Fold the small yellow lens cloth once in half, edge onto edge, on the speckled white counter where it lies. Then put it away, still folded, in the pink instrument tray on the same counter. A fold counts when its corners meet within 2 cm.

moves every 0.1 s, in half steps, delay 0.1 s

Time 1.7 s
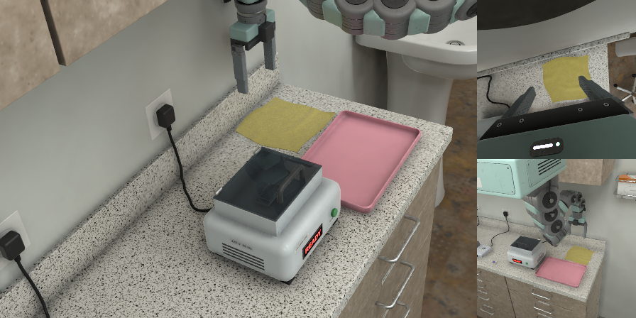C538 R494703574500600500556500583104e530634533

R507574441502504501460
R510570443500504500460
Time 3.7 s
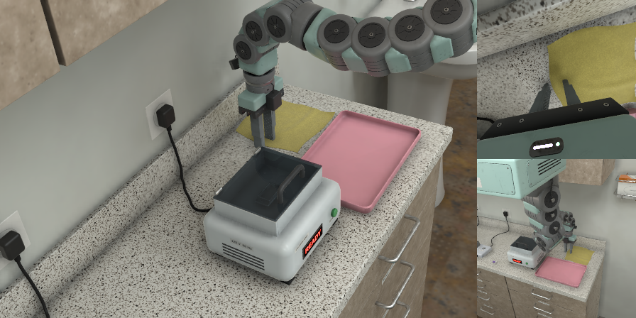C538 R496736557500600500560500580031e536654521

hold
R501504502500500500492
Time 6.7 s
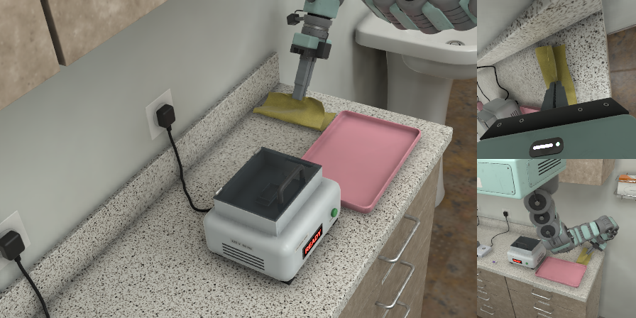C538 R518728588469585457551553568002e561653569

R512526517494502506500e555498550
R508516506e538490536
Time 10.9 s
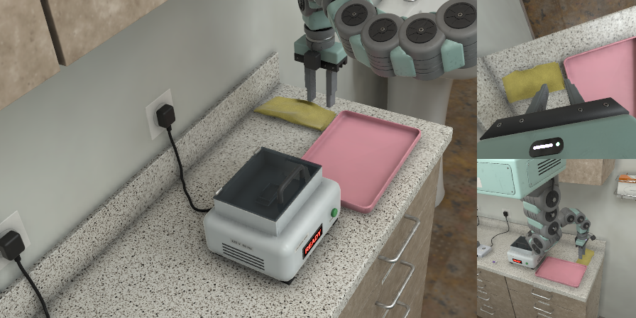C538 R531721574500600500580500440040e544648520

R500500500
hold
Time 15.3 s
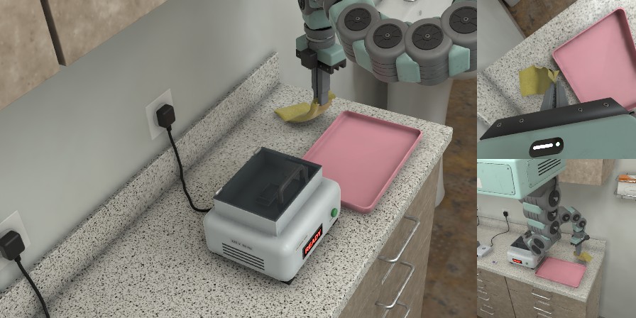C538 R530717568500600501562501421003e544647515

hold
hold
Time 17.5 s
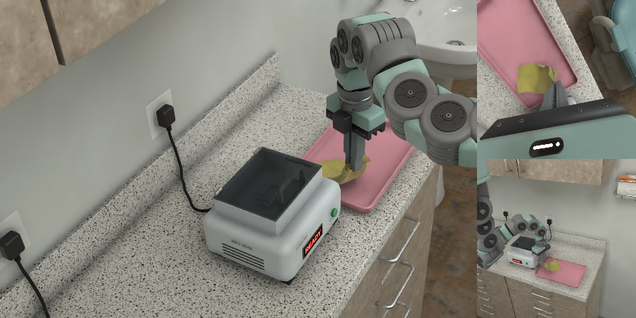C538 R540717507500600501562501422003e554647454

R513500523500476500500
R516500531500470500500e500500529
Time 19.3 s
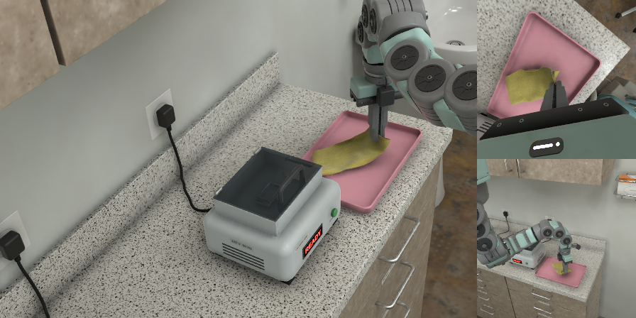C538 R558725541500600499597500525003e561651486

R513518528502476499500
R513522523500486500500
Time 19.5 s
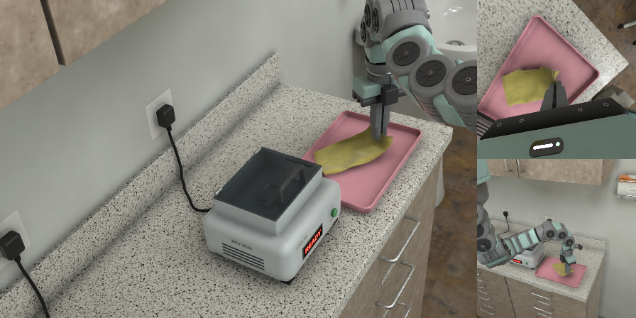C538 R560727544500600500593500536003e563652489

R512526519501494502500
R509526516
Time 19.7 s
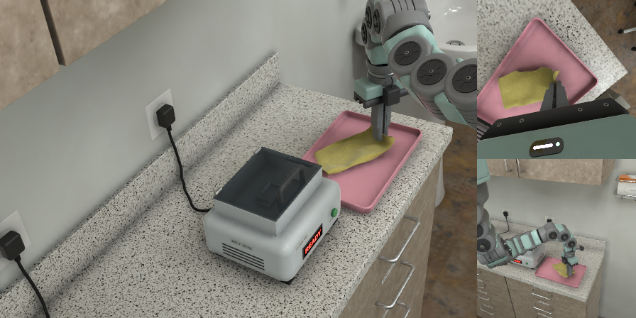C538 R561729546501600500592500539003e564653492

R504518507
hold
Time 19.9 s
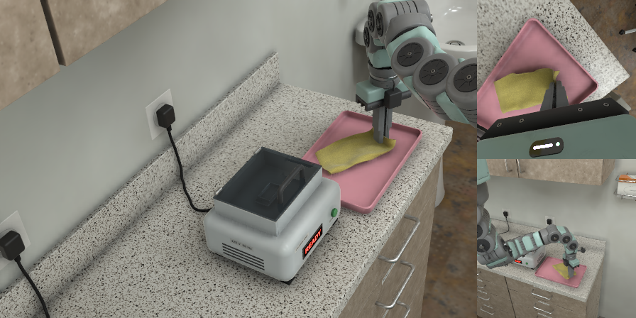C538 R562732548500600499592500540003e566655494

hold
hold
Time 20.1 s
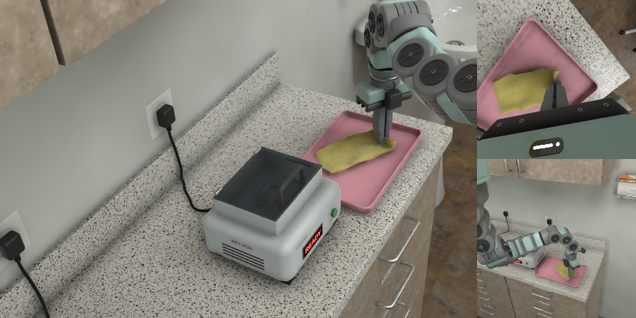C538 R562733548500600500592500540003e567655494

hold
hold
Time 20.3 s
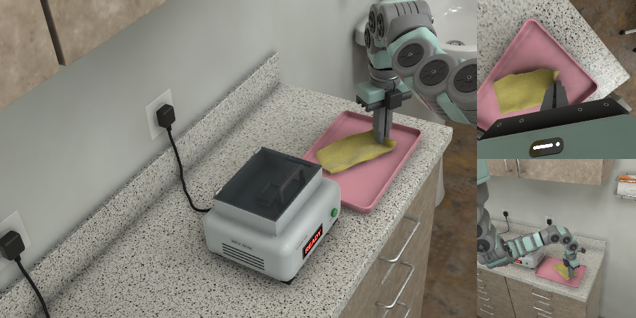C538 R562733548500600500592500539003e567655494

R499500502
hold
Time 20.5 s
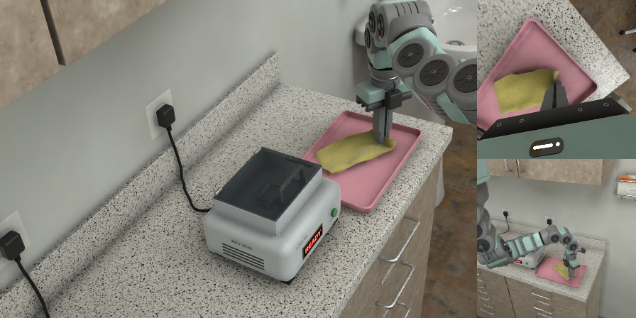C538 R562733548500600500592500539003e567655494

hold
hold
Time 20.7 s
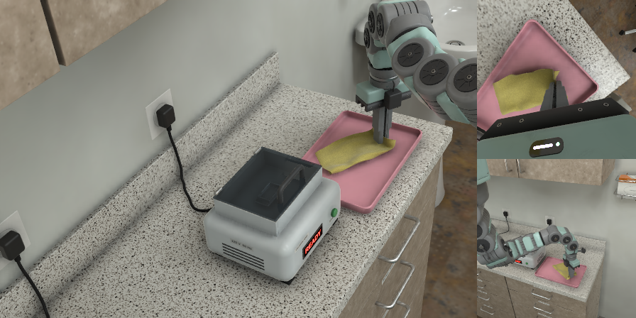C538 R562733548500600500592500539003e567655494

R502498501500500500527
hold
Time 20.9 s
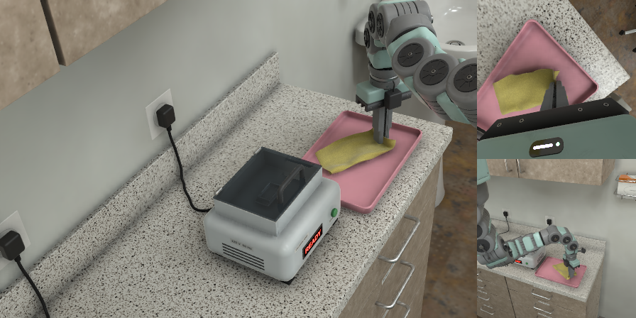C538 R562733548500600500592500539003e567655494

R505494503
R505488503
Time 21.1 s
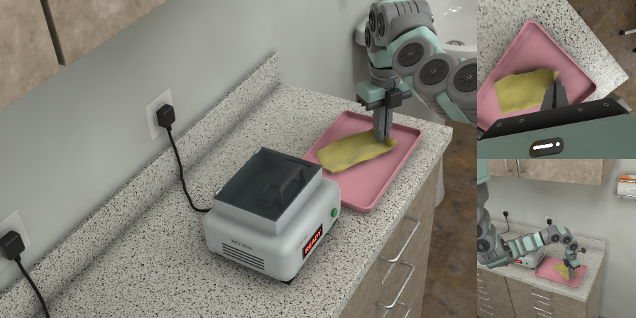C538 R562732549500600500592500539003e567655494

R504480501
R502476499
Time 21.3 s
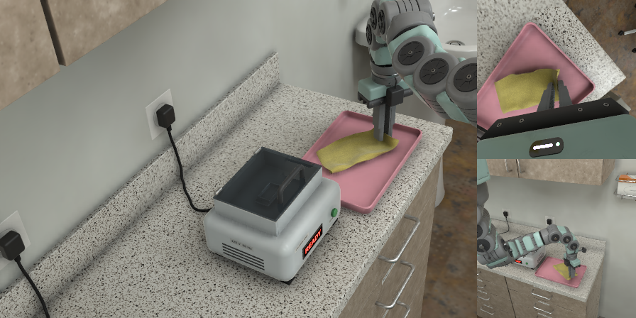C538 R563731549499600500592500539016e567654494

R499484498
hold
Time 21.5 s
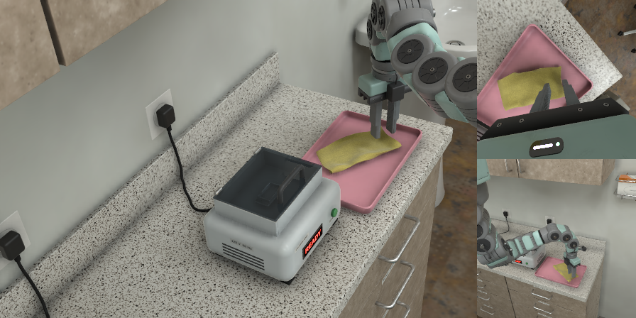C538 R563728549499600500592500540030e566653494

hold
hold
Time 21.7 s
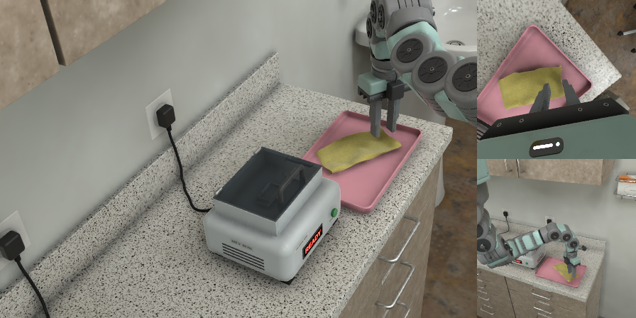C538 R563728549500600500592500540030e566653494

R495504510
R489510520
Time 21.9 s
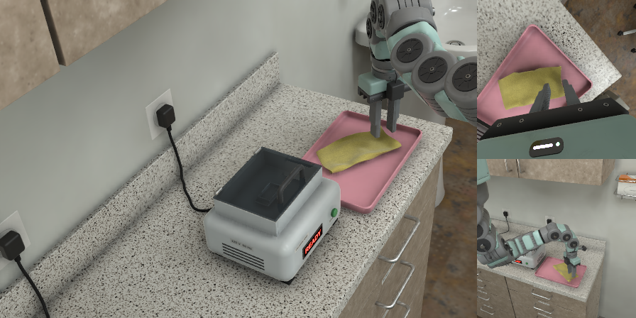C538 R563728549500600500592500539030e566653494

R488518522
R488524514
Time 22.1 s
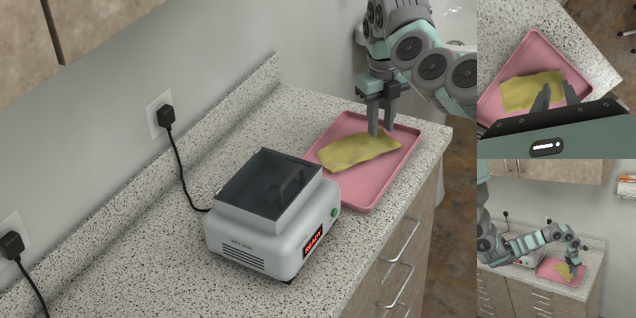C538 R561729552500600500592500539030e567653497

R492526509
R495524504
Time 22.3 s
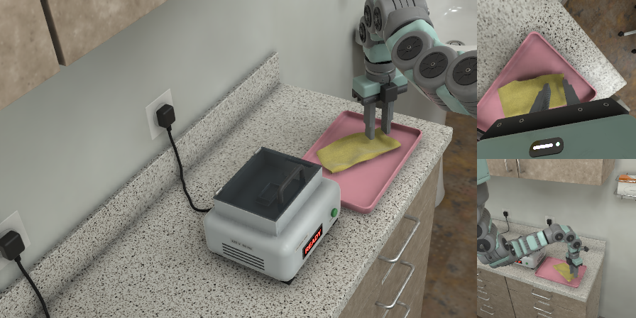C538 R561732553500600500592500539030e567654499

hold
hold
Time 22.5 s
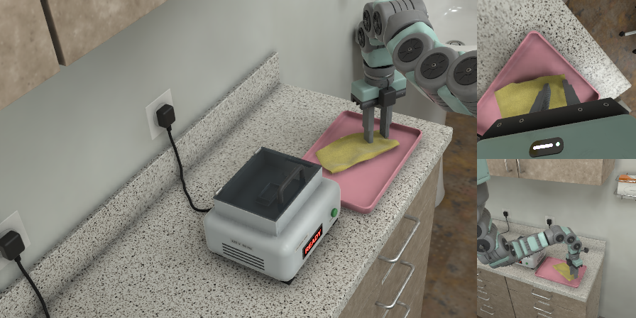C538 R560734553500600499592500539030e568655499

hold
R500486500500500500504
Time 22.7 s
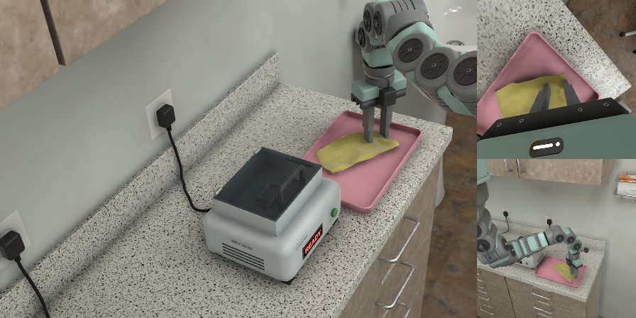C538 R560734553500600500592500539030e568655499

R500468500500500500512
R498446501
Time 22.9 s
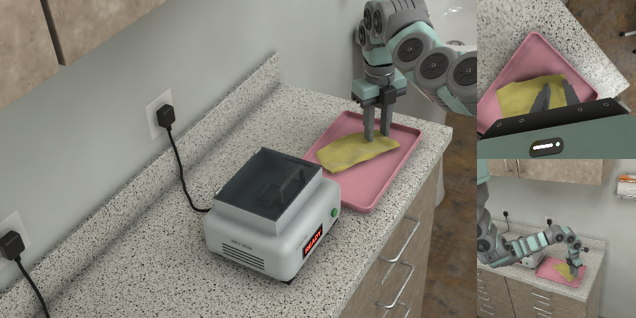C538 R560732553500600500592500539030e568655499

R498432501500498500521e480460498
R498426499e480456502
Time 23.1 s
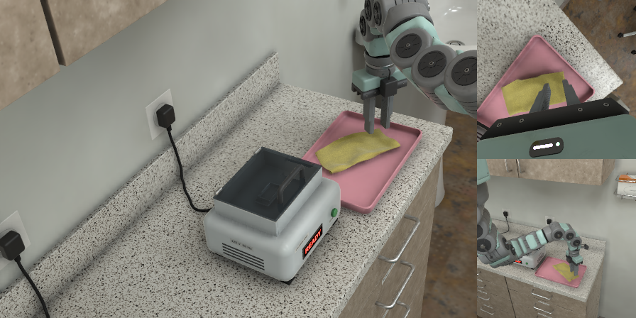C538 R560726553499600500592500540032e567653499

R501428502499500498518e481458506
R500442500
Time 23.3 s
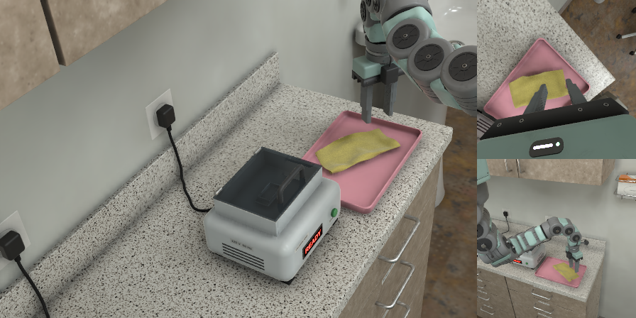C538 R560718553499600501592500540050e564648498

R499460498
R501482498
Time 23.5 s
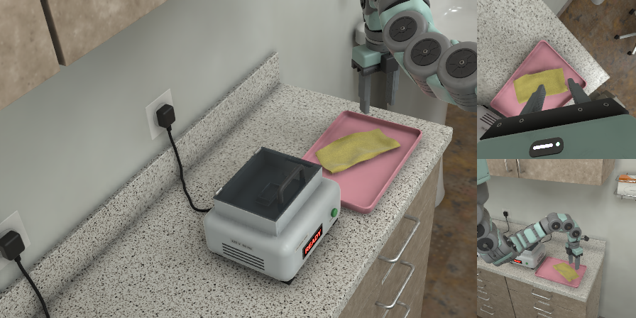C538 R560712553500600501592500540054e563644498

R499494498
hold
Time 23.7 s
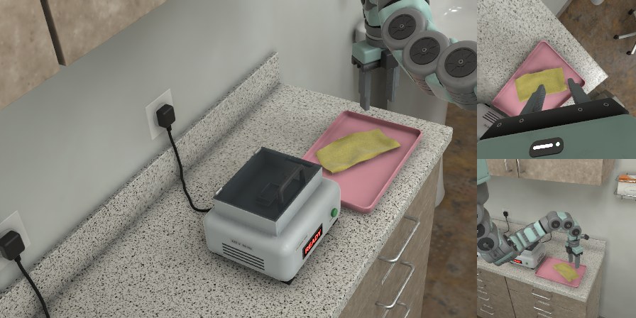C538 R560711553500600501592500540054e562643499

hold
hold
